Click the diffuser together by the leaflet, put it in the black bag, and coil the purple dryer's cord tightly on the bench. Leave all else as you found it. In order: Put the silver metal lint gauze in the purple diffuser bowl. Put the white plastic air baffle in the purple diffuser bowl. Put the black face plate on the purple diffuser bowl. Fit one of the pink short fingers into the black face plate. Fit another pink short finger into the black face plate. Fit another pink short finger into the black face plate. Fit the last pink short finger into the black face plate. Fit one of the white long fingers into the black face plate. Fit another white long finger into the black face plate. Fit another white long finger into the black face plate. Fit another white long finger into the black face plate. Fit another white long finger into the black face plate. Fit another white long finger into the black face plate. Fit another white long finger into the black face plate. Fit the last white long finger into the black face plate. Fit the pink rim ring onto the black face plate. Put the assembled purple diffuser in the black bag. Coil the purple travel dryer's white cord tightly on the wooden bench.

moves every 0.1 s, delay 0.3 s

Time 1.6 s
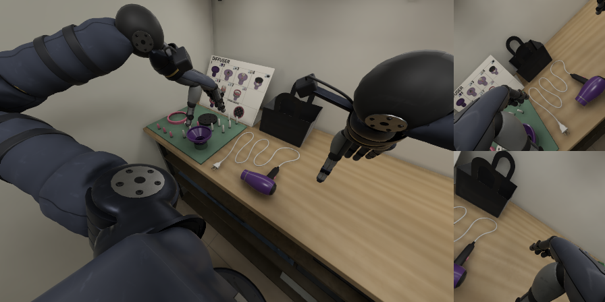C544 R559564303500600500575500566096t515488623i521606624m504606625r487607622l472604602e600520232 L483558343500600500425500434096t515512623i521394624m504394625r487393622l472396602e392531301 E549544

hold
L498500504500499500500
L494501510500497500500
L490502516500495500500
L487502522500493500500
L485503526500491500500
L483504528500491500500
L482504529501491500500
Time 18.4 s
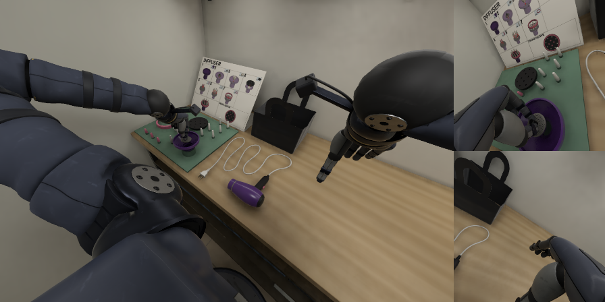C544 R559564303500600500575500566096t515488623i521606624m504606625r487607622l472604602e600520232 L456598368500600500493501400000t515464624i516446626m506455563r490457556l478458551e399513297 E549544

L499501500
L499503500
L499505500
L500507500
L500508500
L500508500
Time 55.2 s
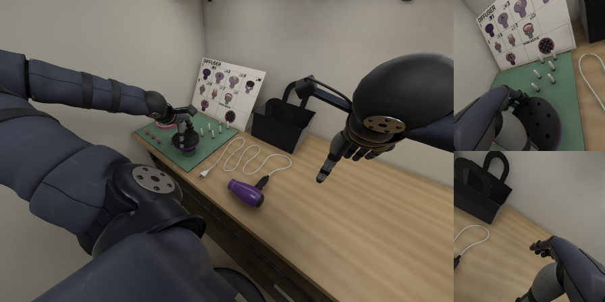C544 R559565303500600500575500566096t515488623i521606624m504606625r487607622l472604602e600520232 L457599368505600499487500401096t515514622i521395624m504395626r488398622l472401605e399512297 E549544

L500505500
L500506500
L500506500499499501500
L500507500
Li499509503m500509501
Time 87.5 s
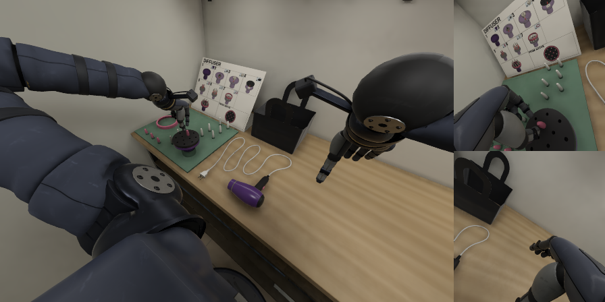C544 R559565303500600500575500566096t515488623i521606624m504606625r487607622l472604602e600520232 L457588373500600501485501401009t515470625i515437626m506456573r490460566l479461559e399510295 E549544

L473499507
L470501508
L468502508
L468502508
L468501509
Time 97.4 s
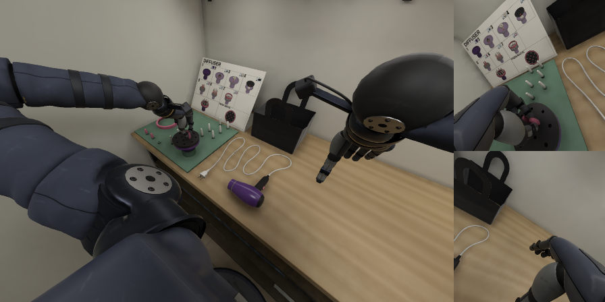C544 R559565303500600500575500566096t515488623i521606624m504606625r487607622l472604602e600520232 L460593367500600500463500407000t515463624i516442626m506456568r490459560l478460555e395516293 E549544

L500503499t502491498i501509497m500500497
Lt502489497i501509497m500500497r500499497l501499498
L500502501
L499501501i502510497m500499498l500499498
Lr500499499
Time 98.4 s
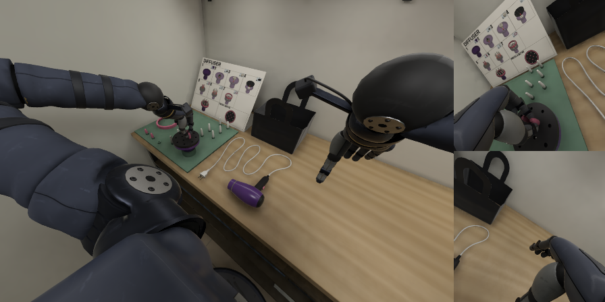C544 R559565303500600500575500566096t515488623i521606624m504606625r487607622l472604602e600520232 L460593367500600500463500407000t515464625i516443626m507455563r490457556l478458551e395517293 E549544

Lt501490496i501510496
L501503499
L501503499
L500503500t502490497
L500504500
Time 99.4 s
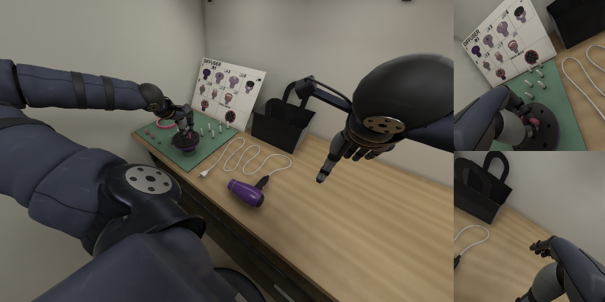C544 R559565303500600500575500566096t515488623i521606624m504606625r487607622l472604602e600520232 L460594367500600500463501407000t515464624i516443625m507455563r490457556l478458551e395517294 E549544

hold
L500503500
L500504500
hold
L500504500
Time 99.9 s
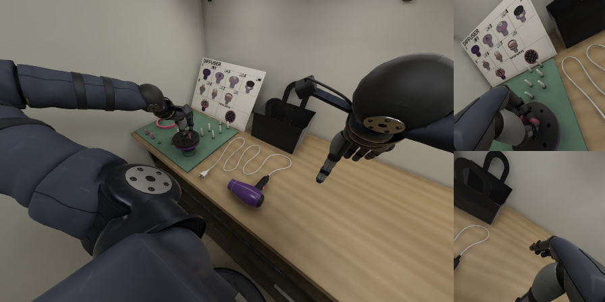C544 R559565303500600500575500566096t515488623i521606624m504606625r487607622l472604602e600520232 L460594367500600500463500407000t515464624i516443625m507455563r490457556l478458551e395517294 E549544

L500504500
L500504499
L500505500
L500504500
hold
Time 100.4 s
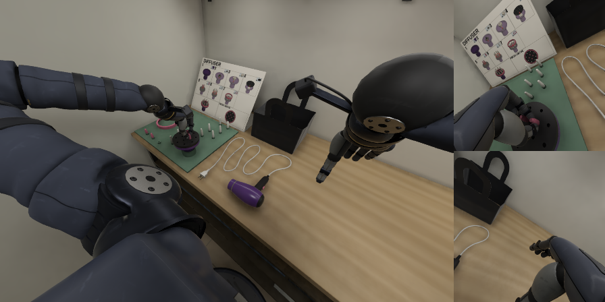C544 R559565303500600500575500566096t515488623i521606624m504606625r487607622l472604602e600520232 L460595367500600500463501407000t515464624i516443625m507455563r490457556l478458551e395517294 E549544

L500501501500500500500
hold
hold
hold
hold
hold
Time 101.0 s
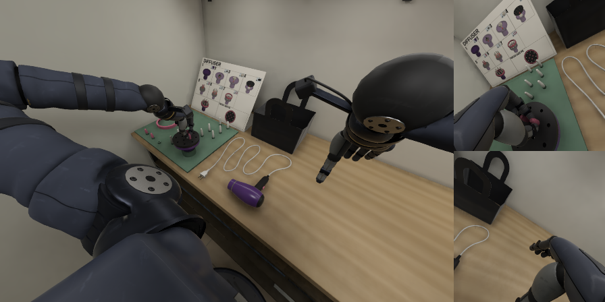C544 R559565303500600500575500566096t515488623i521606624m504606625r487607622l472604602e600520232 L460595367500600501463501407000t515464624i516443625m507455563r490457556l478458551e395517294 E549544

L500500500
L500499500
L500498500i501508497
L500497500t501493499i501505499
Lt500495499i500503499m500501501r500501502l501501502
Lm500501503r500501503
Li501505498r500501503l501501503
Lm500500503
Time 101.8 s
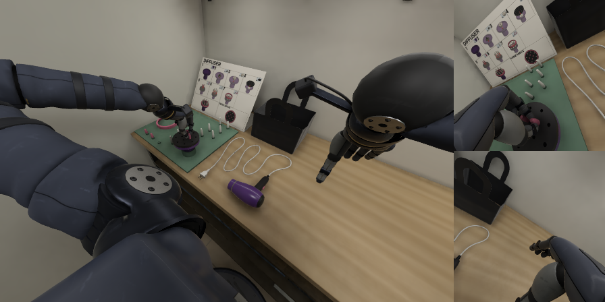C544 R559565303500600500575500566096t515488623i521606624m504606625r487607622l472604602e600520232 L460594367500600500463500407000t515464625i516442625m507455563r490457556l478458551e395517293 E549544

hold
hold
hold
hold
L501500500t500497499i500503499r500500501
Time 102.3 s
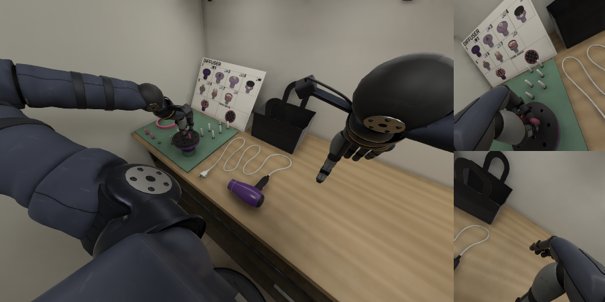C544 R559565303500600500575500566096t515488623i521606624m504606625r487607622l472604602e600520232 L460594367500600500463501407000t515464625i516442625m507456567r490458559l479459554e395517293 E549544

L501501500t500499500i500501500r500500501
Lt500501500i500499500r500500499
Lt500502500i500498500r500500499
L500496500t500504500i500496500
L500492500
L500488500i500498500
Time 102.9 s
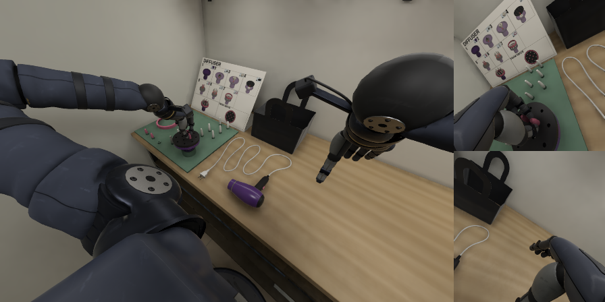C544 R559565303500600500575500566096t515488623i521606624m504606625r487607622l472604602e600520232 L460594367500600501463501407001t515465625i516441625m507456567r490458560l479459554e395517293 E549544

L500486499t500502500m500500502r500500502l500501501
L500490500i499499500m500501503r500501504l500502503
L500496500m500501504r500501505
Lm500501504r500502503l501501503
Lr500500502l500500502
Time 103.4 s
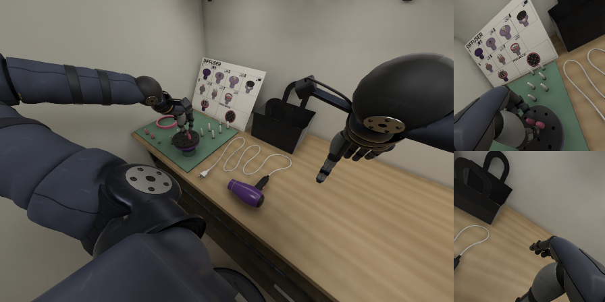C544 R559565303500600500575500566096t515488623i521606624m504606625r487607622l472604602e600520232 L460589367500600501463501407007t515469625i516438625m507456568r490458560l479460554e395515292 E549544

L500499500m500500502r500500502l500500502
L497495501
L493491503500499500500m499499501l500500501
L486492506500497500500
L480494509500497500500
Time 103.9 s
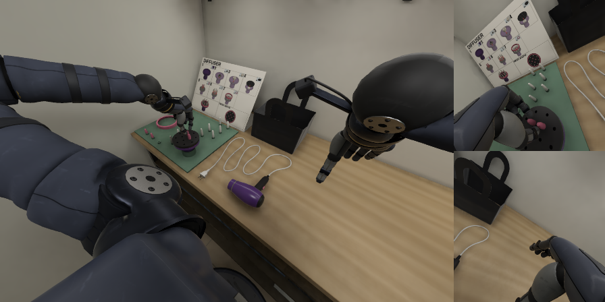C544 R559565303500600500575500566096t515488623i521606624m504606625r487607622l472604602e600520232 L460588367500600500463501407008t515470625i515437625m507457573r490460565l479461559e395515291 E549544

L476497511500497500500
L474499512500496500500
L473501512500496500500
L473501512500496500500
L473502513500497500500
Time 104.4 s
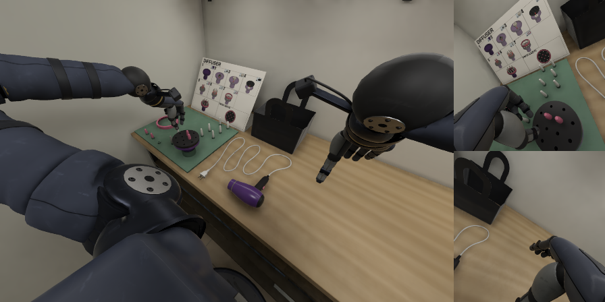C544 R559565303500600500575500566096t515488623i521606624m504606625r487607622l472604602e600520232 L450585372500600500468501405008t515470625i515437625m506456574r490460566l479461559e394515288 E549544

L472503513500497501500
L472502513500496501500
L472501513500496500500
L472501513500496500500
L473501512500496500500
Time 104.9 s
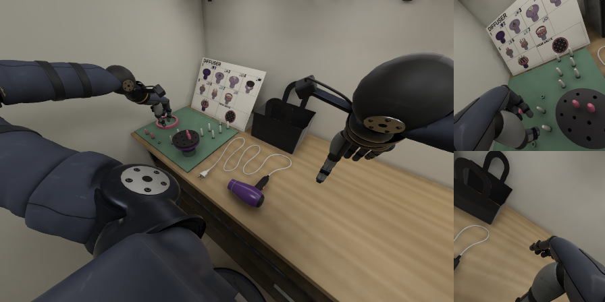C544 R559565303500600500575500566096t515488623i521606624m504606625r487607622l472604602e600520232 L435586378500600500474500403008t515470625i515437625m506456574r490460566l479461559e393518286 E549544

L473501512500497501500
L473501512500497501500
L473503512500496500500
L475505512500496500500
L478509511500496500500
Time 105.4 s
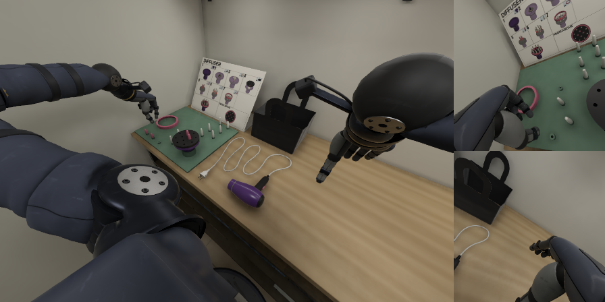C544 R559565303500600500575500566096t515488623i521606624m504606625r487607622l472604602e600520232 L420587385500600500481500402008t515470625i515437625m506456574r490460566l479461559e391522287 E549544

L482514509500496501500
L487520506501497501500
L491524503501497500500
L495525502500496500500
L497525502500496500500
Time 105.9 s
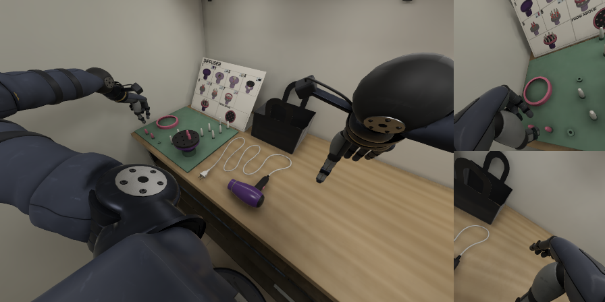C544 R559565303500600500575500566096t515488623i521606624m504606625r487607622l472604602e600520232 L408592391500600499488499401008t515470625i515437625m506456574r490460566l479461559e390526290 E549544

L498526501
L499525500
L500519500
L501512500500500501500
L501506500
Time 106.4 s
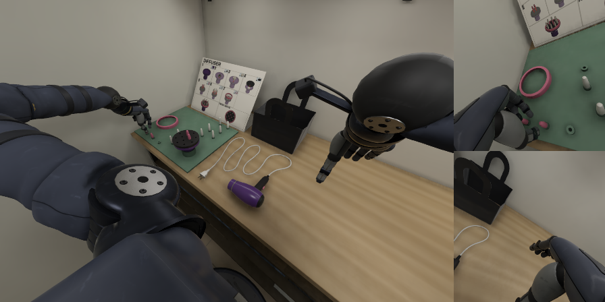C544 R559565303500600500575500566096t515488623i521606624m504606625r487607622l472604602e600520232 L405606392501600500493500400008t515470625i515437625m506456574r490460566l479461559e390529294 E549544

hold
hold
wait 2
L501501500
L502504499
L502505499
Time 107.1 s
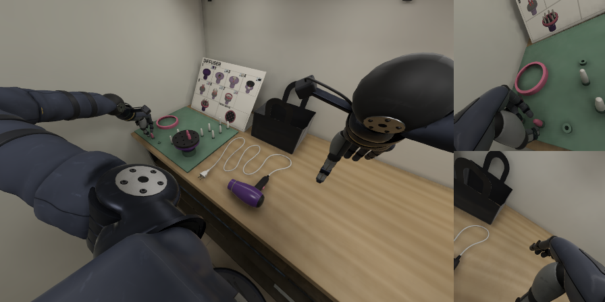C544 R559565303500600500575500566096t515488623i521606624m504606625r487607622l472604602e600520232 L406611392500600500493500400008t515470625i515437625m506456574r490460566l479461559e391530297 E549544

L502504500
L501503500
L500502500
L500501500
hold
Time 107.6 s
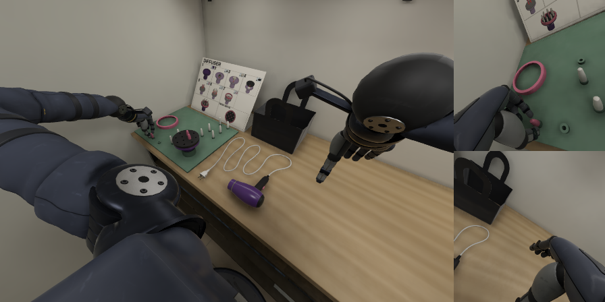C544 R559565303500600500575500566096t515488623i521606624m504606625r487607622l472604602e600520232 L406613392500600500493500400008t515470625i515437625m506456574r490460566l479461559e391530297 E549544

hold
Lt500493499i500505500
hold
Li500505500
Lt501496500i501505500
Lt501498500i501504499
Lt501494498i501507497m500500498r500500498l500499498
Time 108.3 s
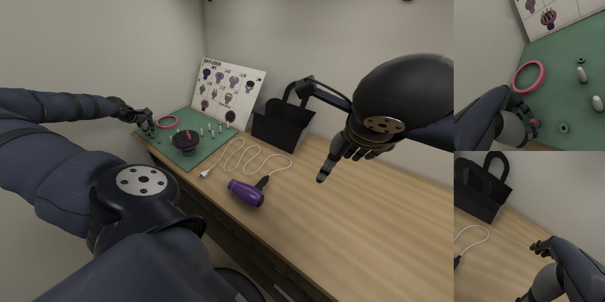C544 R559565303500600500575500566096t515488623i521606624m504606625r487607622l472604602e600520232 L406613392500600500493500400002t515465624i516440626m506456574r490460566l479461559e391530298 E549544

Lt501492497i501508497m501500497r500500497l501500497
Lt501490497i501509498l501499497
Li501508498m500500497r500500497l501499498
Lm500500497r500500497l500500498
Lm500500497l500500498
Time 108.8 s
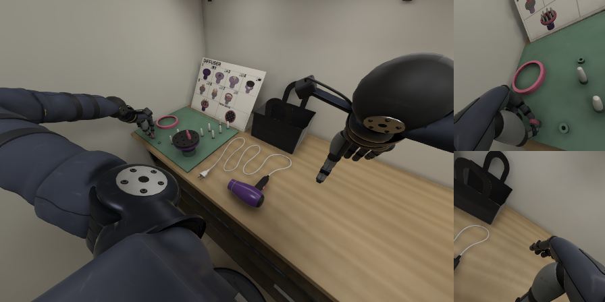C544 R559565303500600500575500566096t515488623i521606624m504606625r487607622l472604602e600520232 L406613392500600500493500400000t515464624i516443625m506456572r490460564l479461558e391530298 E549544

Lm500500497r500500497l500500498
hold
Lm500500497r500499497l500499498
hold
L500497499m500500497l500499498
L500491500r499499499
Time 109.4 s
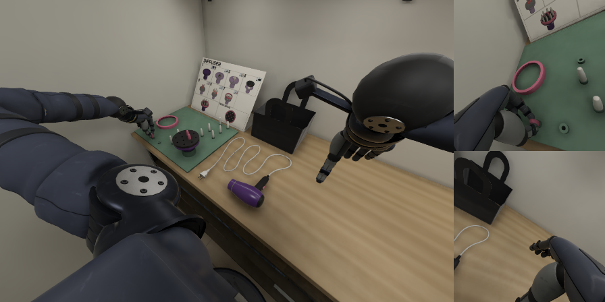C544 R559565303500600500575500566096t515488623i521606624m504606625r487607622l472604602e600520232 L406613392500600500493500400000t515464624i516443626m506456567r490460559l479460553e391530298 E549544

L502484499
L505479497500499500500m500499498r500499499l500499499
L509477495500498500500
L512477493500497500500
L513477492500497500500
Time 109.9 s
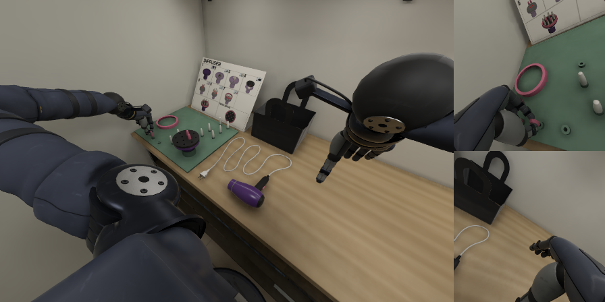C544 R559565303500600500575500566096t515488623i521606624m504606625r487607622l472604602e600520232 L407609392500600500493500400000t515464624i516443626m507456564r490458557l478459551e391529296 E549544

L515476490500497499500
L516475489500497500500
L516475490500496500500
L516476491500496500500
L518479490500497500500
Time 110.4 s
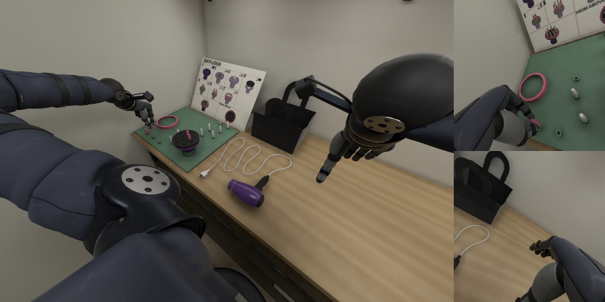C544 R559565303500600500575500566096t515488623i521606624m504606625r487607622l472604602e600520232 L414596388500600500499500400000t515464624i516443626m507455562r490458556l478458551e393521291 E549544

L520483488500497500500
L522489486499497499500
L523494485499497499500e502495495
L524498485500497500500e495507496
L525499485500497500500e491516499
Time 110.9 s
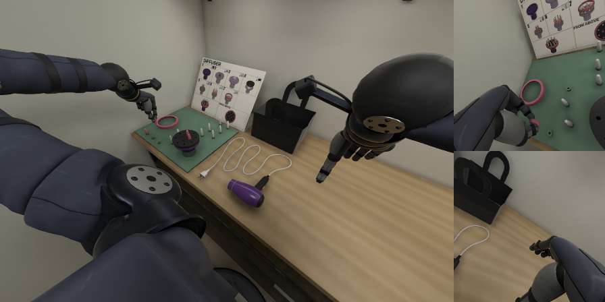C544 R559565303500600500575500566096t515488623i521606624m504606625r487607622l472604602e600520232 L424585382499600500506500400000t515464624i516443626m507455562r490458556l478458551e396512287 E549544

L526498485500496500500e494511502
L527496485500496500500e500502504
L527496484500497500500e498506506
L526497484499497500500e496510508
L525497484499497499500e499505509
